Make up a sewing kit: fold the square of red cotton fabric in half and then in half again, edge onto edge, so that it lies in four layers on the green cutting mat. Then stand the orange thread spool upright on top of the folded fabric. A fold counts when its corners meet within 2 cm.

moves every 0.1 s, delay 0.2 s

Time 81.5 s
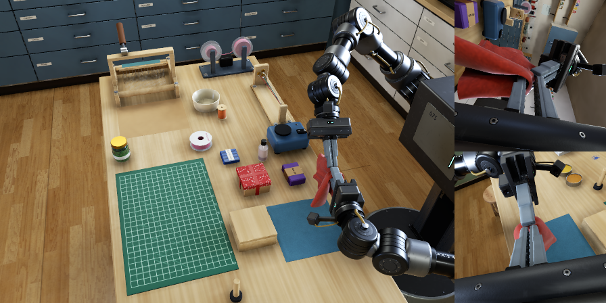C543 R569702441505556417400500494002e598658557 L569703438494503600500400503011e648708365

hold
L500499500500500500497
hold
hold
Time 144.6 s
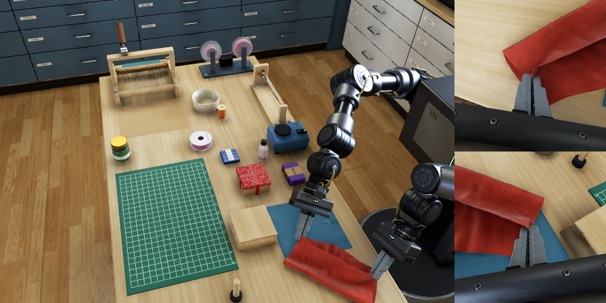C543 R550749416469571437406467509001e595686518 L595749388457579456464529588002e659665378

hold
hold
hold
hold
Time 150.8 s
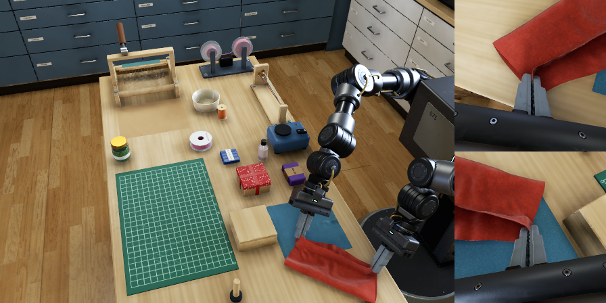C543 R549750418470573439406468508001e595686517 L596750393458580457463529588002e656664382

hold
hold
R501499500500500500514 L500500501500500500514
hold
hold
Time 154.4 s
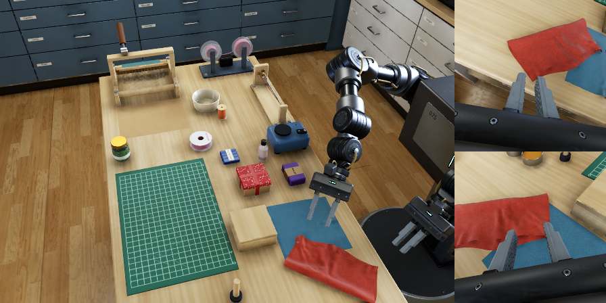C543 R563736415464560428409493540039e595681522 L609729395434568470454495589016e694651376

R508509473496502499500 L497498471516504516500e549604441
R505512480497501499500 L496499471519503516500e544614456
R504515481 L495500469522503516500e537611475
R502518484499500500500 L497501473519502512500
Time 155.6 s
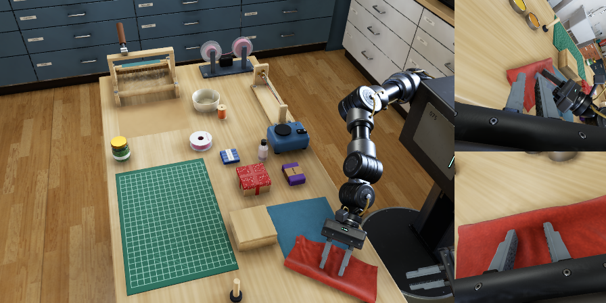C543 R568752392464556425410500544039e601698505 L607728372410543502474442577016e723716348

hold
L500500499500500500500
L500500500
R500504500501500499497
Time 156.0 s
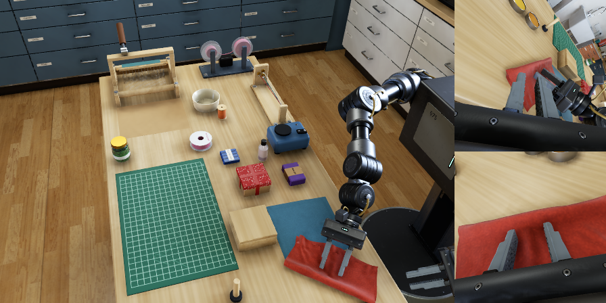C543 R568752392464555425410500544039e601698505 L607728372410543503474441577016e723717348

hold
R500504500501500500497
hold
R500504501501500499497
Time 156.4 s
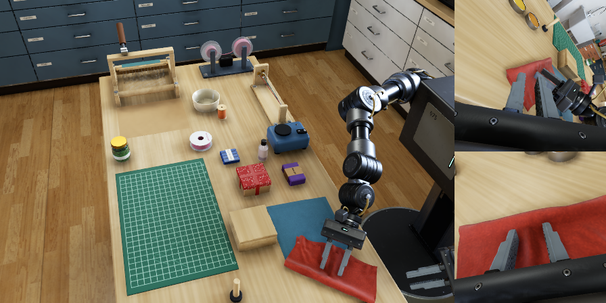C543 R568752392464555425410500544035e601698504 L607728372410543502474441577016e723717348

R500504501501500499500
R500504500501500500497
hold
R500504500501500499497
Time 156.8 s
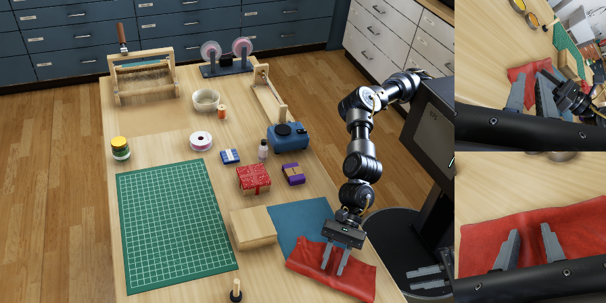C543 R568752392463555425410500544029e601698505 L607728373410543502474441577016e723717348

hold
R500504501501500499497
hold
R500504500501500500497
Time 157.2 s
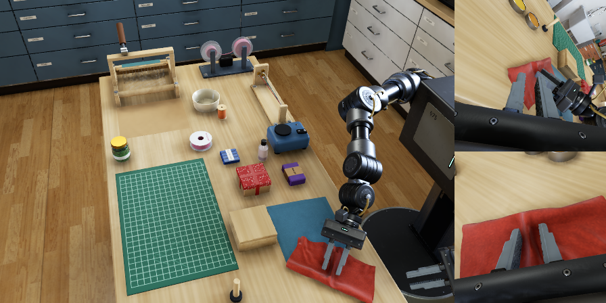C543 R568752392464555425410500544023e601698505 L607728372410543502474441577016e723717348

hold
R500504501501500500497
hold
R500504500501500499497
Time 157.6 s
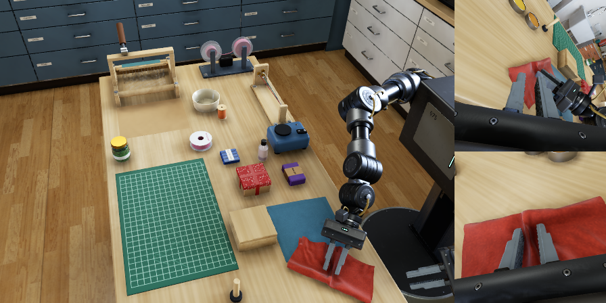C543 R568752392463555425410500544018e601698505 L607728372410543502474441577016e723717348

hold
R500504501501500499497
hold
R500504500501500500497
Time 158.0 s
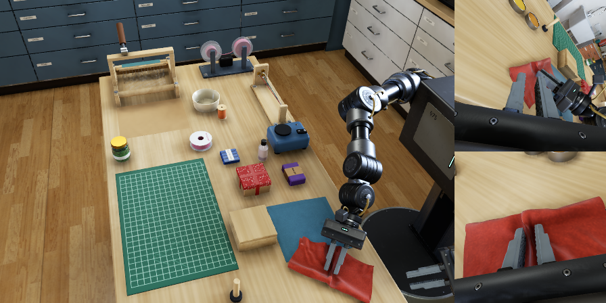C543 R568752392464555425410500544012e601698505 L607728372410543502474441577016e723717348

hold
R500504500501500499497
hold
R500504501501500499497
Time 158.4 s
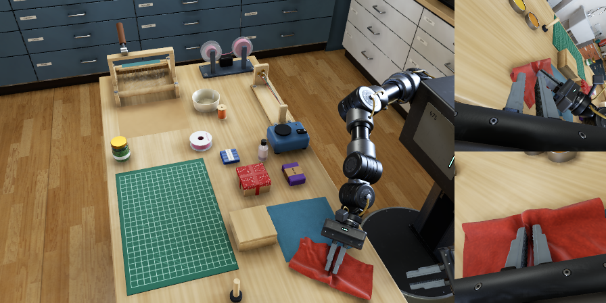C543 R568752392463555425410500544004e601698505 L607728372410543502474441577016e723717348

hold
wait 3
R501504500501500500504
hold
hold
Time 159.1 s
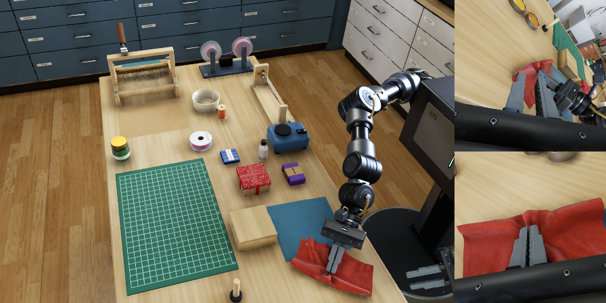C543 R568752392463555425410500544002e601698505 L607728372410543502474441577016e723717348

R501503500
R501498501
R501491501500500500500
R500480502
R501473503498500501500
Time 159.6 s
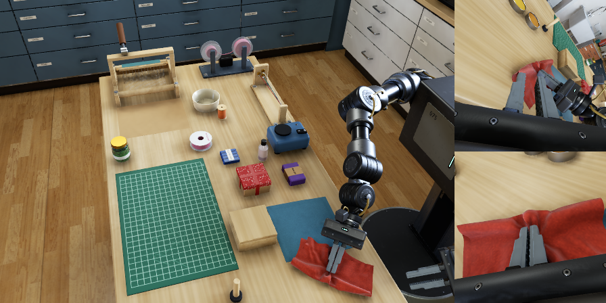C543 R568751392463556425410500544002e601697505 L606728372410543502474441577016e723717348

R501476503
R501482502
R500490500499500500500
hold
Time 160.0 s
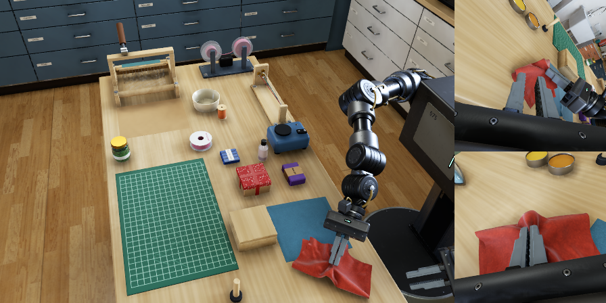C543 R568742393463554424410500544002e601692507 L607728372410543502474441577016e723717348

hold
hold
R501489501
R501477502
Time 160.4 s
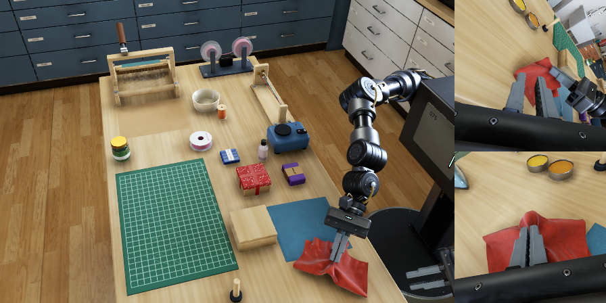C543 R568740393463553424410500544002e601691507 L606728372410543502474441577016e723717348

R501464503499500501500
R501459503
R502455504498500501500
R503456505498500501500e508474509
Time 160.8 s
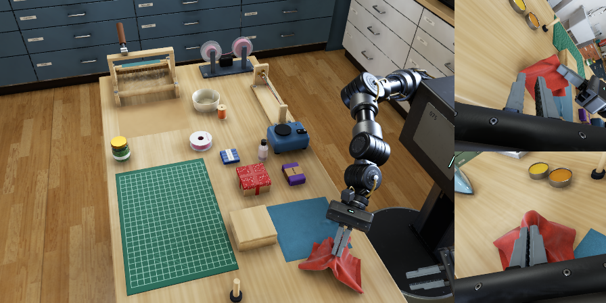C543 R568730394462552423410500544002e603684509 L606728372410543502474441577016e723717348

R502462505498500501500
R502470504498500501500
R501483502
hold
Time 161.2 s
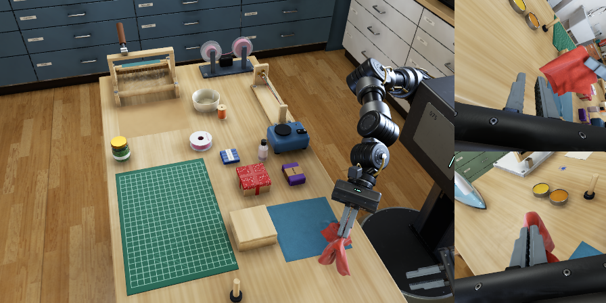C543 R569713396462550422410500544002e605675512 L607728372410543502474441577016e723717348

hold
hold
hold
hold
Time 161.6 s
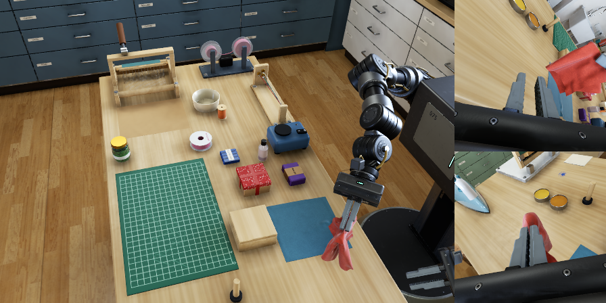C543 R570710396462549422410500544002e605675512 L606728372410543502474441577016e723717348

hold
hold
hold
hold
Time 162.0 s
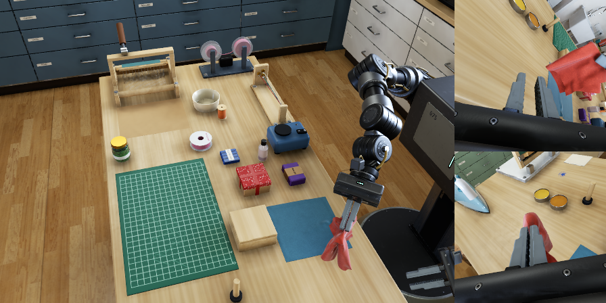C543 R570710396462549422410500544002e605675512 L606728372410543502474441577016e723717348

hold
hold
hold
hold
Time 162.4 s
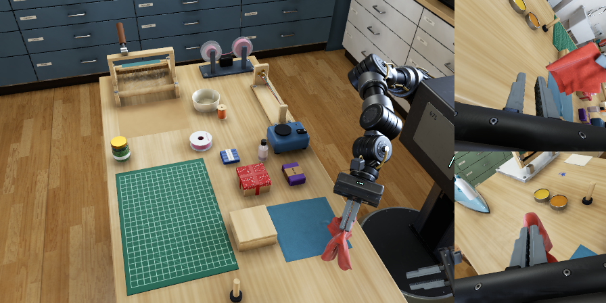C543 R570710396462549422410500544002e605675512 L606728372410543502474441577016e723717348

hold
hold
R494497507499501500500
R486494515499503501500
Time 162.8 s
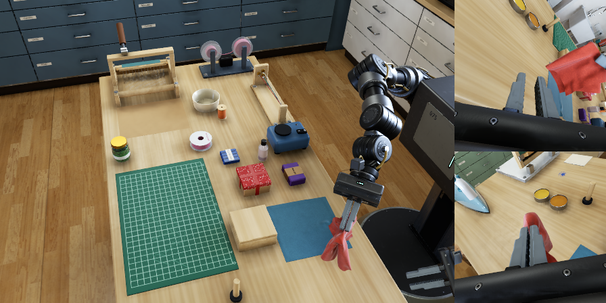C543 R570710396462549422410500544002e605675512 L606728372410543502474441577016e723717348

R476490527499505501500
R468488535499507501500
R462488541499508501500
R460490543499509501500
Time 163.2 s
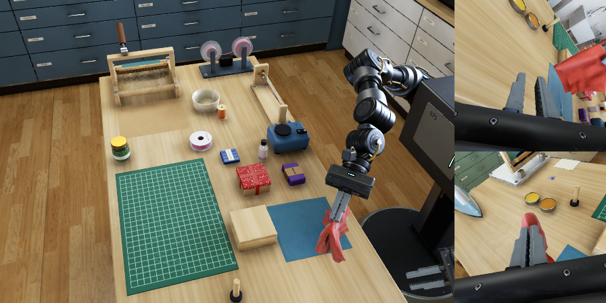C543 R560707406456547424413500550002e601672520 L606728372410543503474441577016e723717348

R459494542499508500500
R460497540499508500500e489498528
R459500540499508501500e489500527
R457500540499508502500e489502526
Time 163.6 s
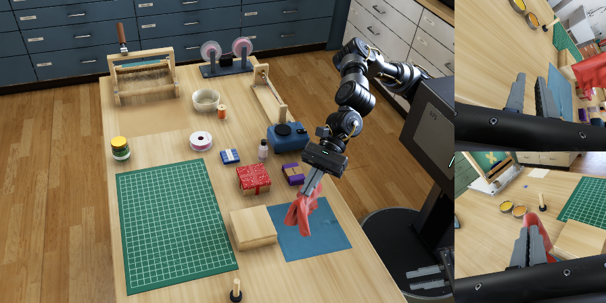C543 R541704425446545429421500561002e595671533 L606728372410543503474441577016e723717348

R454501542499508501500e488505526
R453501543499508501500e489507525
R452501544499508501500e490508523
R452501544499508501500e491508521
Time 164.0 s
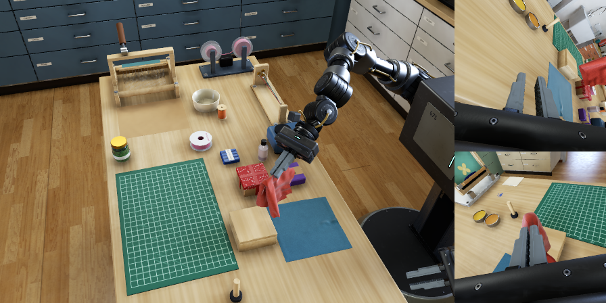C543 R524704440438543435427500569002e590673543 L606728372410543503474441577016e723717348

R452501544499508501500e491509519
R453501544499508501500e492510516
R456502543499507501500e493510514 L500500500
R458502542499507501500
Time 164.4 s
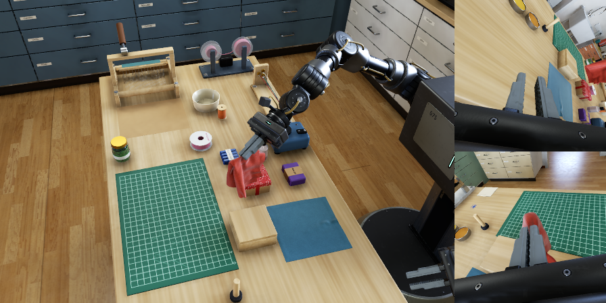C543 R504705458431542441435500576002e586676551 L606728372410543502474441577016e723717348

R461502540500506501500
R463503539501505501500
R466505539502505502500
R466507541504505503500
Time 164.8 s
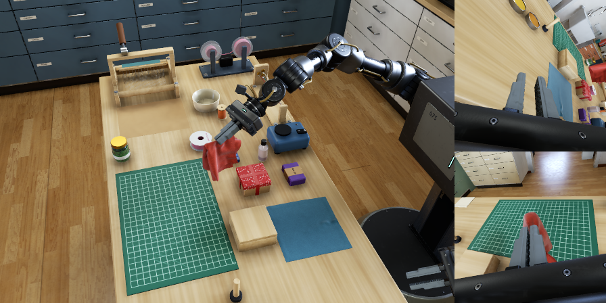C543 R487706475426541447442499581002e584681555 L606728372410543502474441577016e723717348

R466509543506505504500
R466511542508504505500
R467512541510504506500
R470512538510504507500
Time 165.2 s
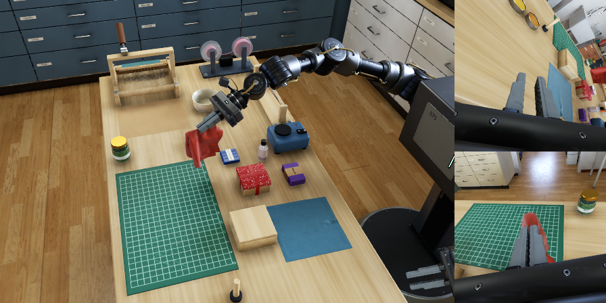C543 R471710494420541457448487585002e581686556 L606728372410543502474441577016e723717348

R474510533510504506500
R478510529509503505500
R485507519506502504500
R490505513504502503500
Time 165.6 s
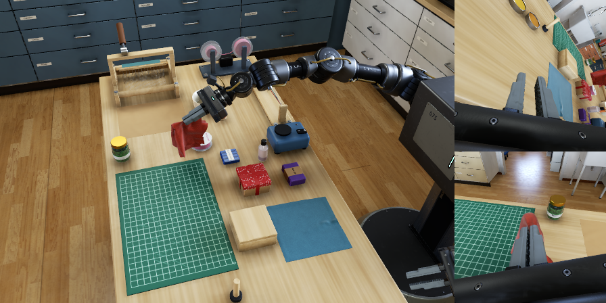C543 R461714506415540465453474584002e579693552 L606728372410543502474441577016e723717348

R495502507
R498500503501500501500
hold
R500500500
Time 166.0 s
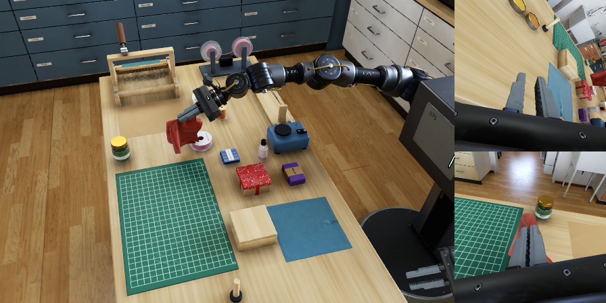C543 R458716509414538467455469584002e579696551 L606728372410543502474441577016e723717348

hold
hold
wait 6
R498509499502500501500
R497517498505500502500
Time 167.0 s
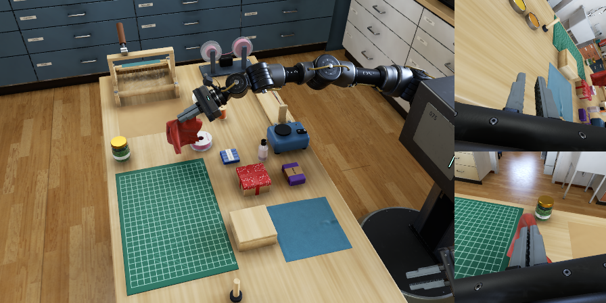C543 R458716509414538467455469584002e579696551 L606728372410543502474441577016e723717348

R496523497507500503500
R496521496508500504500
R500515488508500505500
R504509479507500505500
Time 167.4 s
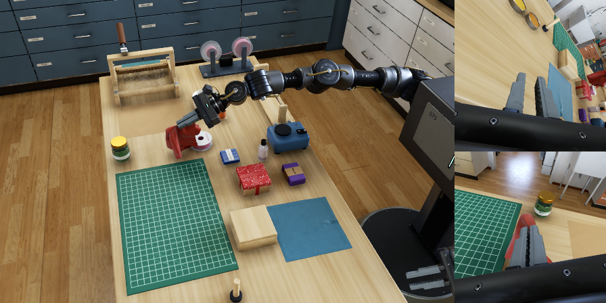C543 R457724508412538470456460580002e578701548 L606728372410543502474441577016e723717348

R507505472506500504500
R509504470506500503500
R509504472505501502500e504507479
R509505473503501501500
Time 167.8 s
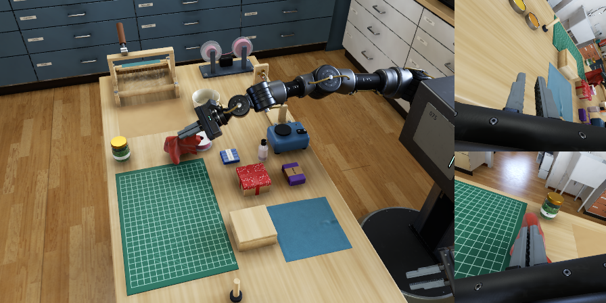C543 R459727498410535474458450576002e579702542 L606728372410543502474441577016e723717348

R509509475
R509509475499500500500
R509512476496500498500
R509515477494500497500
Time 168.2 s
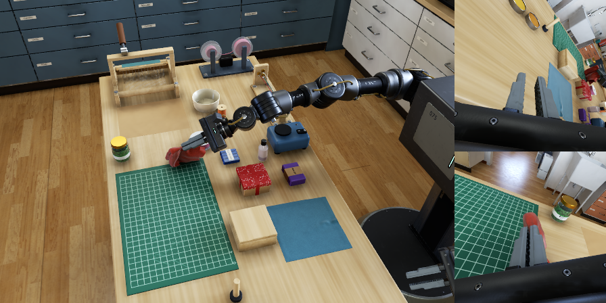C543 R463730487410535475459448575002e581706534 L606728372410543502474441577016e723717348

R509517478492500496500
R509518479490499495500
R508519482487500493500
R507519484485500492500
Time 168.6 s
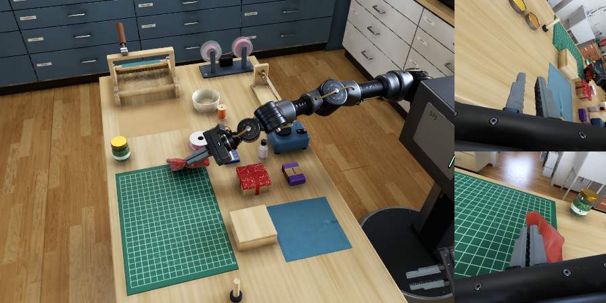C543 R467737477412537471456459580002e582710530 L606728372410543502474441577016e723717348

R507519486484500492500
R506516488486499493500
R503510493491499495500
R501504498
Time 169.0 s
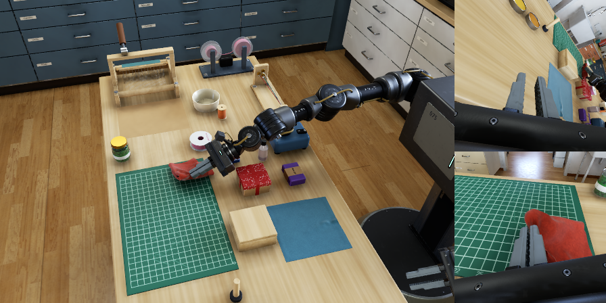C543 R470745471417540462453484587002e582714530 L606728372410543502474441577016e723717348

hold
hold
hold
hold
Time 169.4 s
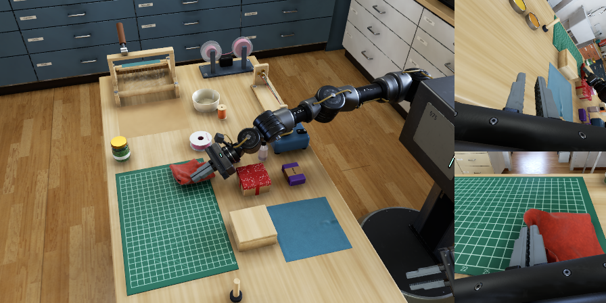C543 R470745471417540461452486587002e582715530 L606728372410543502474441577016e723717348

hold
R500499501
hold
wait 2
R503501496495497496500
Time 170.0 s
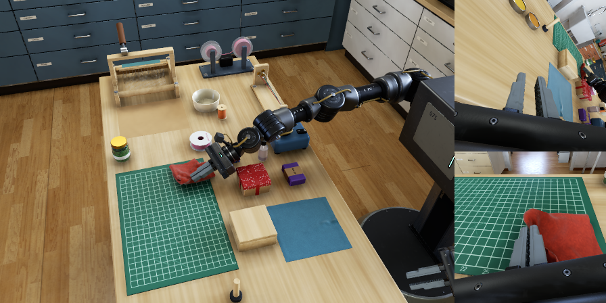C543 R470745471417540461452485587002e582714530 L606728372410543502474441577016e723717348

R505502493491494493500
R504502495493494494500
hold
hold
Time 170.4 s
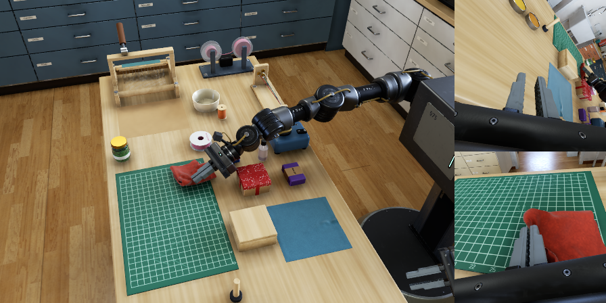C543 R471746469422542453447496584002e582715531 L606728372410543502474441577016e723717348

hold
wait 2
R500501499
hold
hold
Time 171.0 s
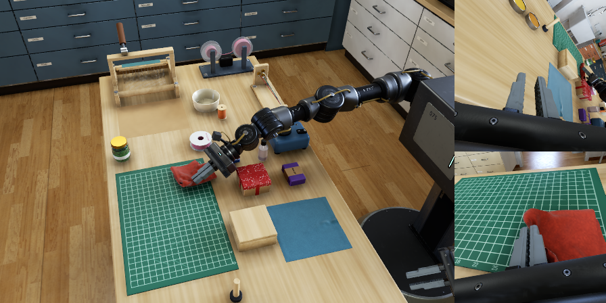C543 R472746469423542452446496584002e582715530 L606728372410543502474441577016e723717348

hold
hold
R500500501500500500523
hold
hold
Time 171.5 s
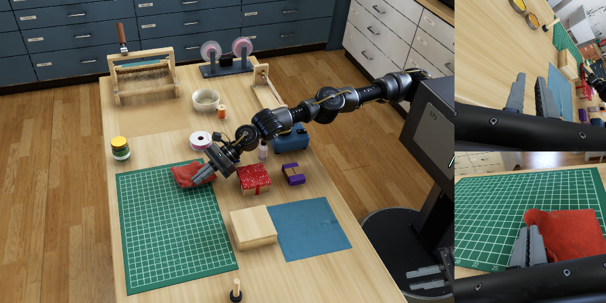C543 R472746469423542452446496584002e582716530 L606728372410543502474441577016e723717348

hold
hold
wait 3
R503492498498500498500
R505483496497500496500
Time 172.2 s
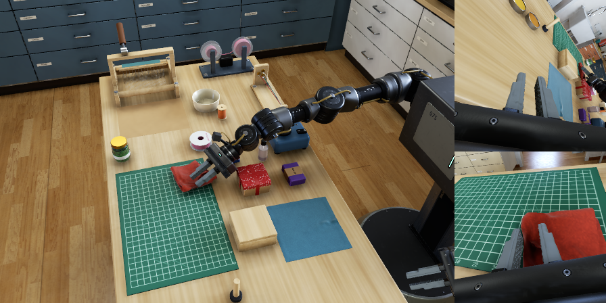C543 R472746469423542452446496584025e582716530 L606728372410543502474441577016e723717348

R508475497498500494500
R511472500500501493500
R514470511502503494500
R517470523505504494500
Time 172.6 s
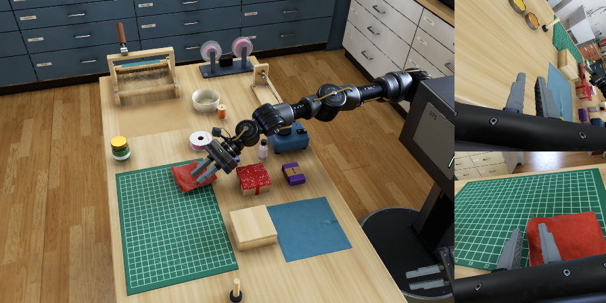C543 R475737468426547452446503584025e583709528 L606728372410543502474441577016e723717348

R519471534506505494500
R521478539506507493500
R522488543506508492500
R521496546505509490500
